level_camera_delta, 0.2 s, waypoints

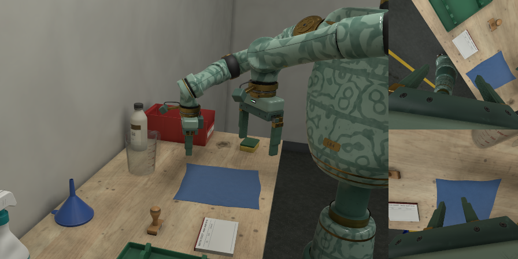R -2 511 1170, 0 100 2, -9 -2 100, 38. L 169 358 879, 0 100 0, -49 0 87, 110. Camera 1570, 1 35 94, 100 -3 0

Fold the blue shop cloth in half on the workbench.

R502540466500515501490 L500500500
